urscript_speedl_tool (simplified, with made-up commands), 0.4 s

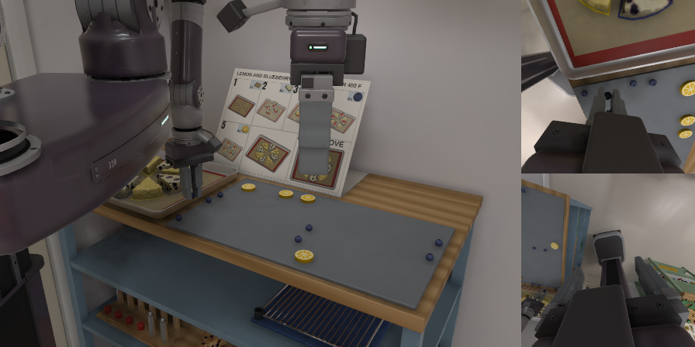R 56 156 467, 0 100 0, -11 0 -99, 94. L -159 425 948, 0 100 0, 83 0 56, 14. Base. Camera 480, 0 37 93, 100 1 0

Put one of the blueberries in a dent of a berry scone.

right: speedl(in_tool([0.000, 0.000, 0.000, 0.00, 0.00, 0.00]), a=5)
right: rq_move(0)
left: speedl(in_tool([0.001, -0.001, -0.018, 0.00, 0.00, 0.00]), a=5)
left: rq_move(223)
set_base([0.000, 0.000, 0.000])
